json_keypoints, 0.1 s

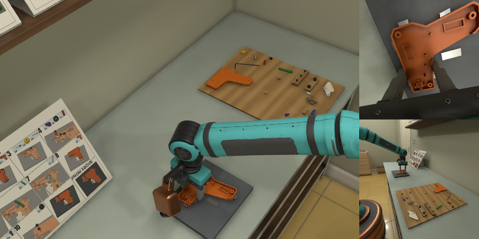R 515 358 35, -2 -3 -100, -95 -30 2, 51. Camera -66 717 1060, 60 -34 -73, -53 -85 -4
{"arm": {"points": [517.5, 361.4, 154.5, 549.1, 368.9, 33.7, 481.7, 347.6, 35.4]}}

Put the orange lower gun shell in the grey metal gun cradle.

{"arm": {"points": [514.3, 357.7, 151.1, 545.3, 367.2, 31.1, 483.5, 347.7, 31.1]}}
